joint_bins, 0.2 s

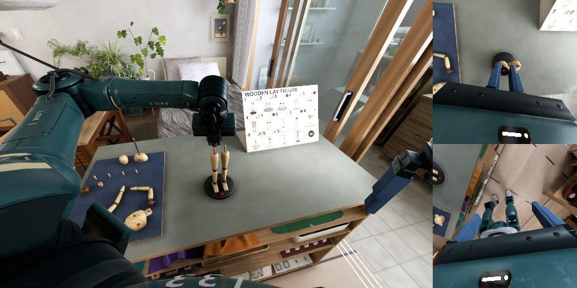R joints 95 37 -60 121 -69 115 -90, 326 -133 363, 0 0 -100, 0 -100 0, 110. L joints 98 58 -93 121 -110 92 93, 463 269 245, 37 22 -90, 52 -85 1, 17. Torso joints 490. Base. Head 31 38. Camera 103 45 570, 67 41 -62, 52 -86 0

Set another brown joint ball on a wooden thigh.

128 128 128 128 128 128 128 255 128 129 128 126 128 127 125 29 128 128 128 128 128 128
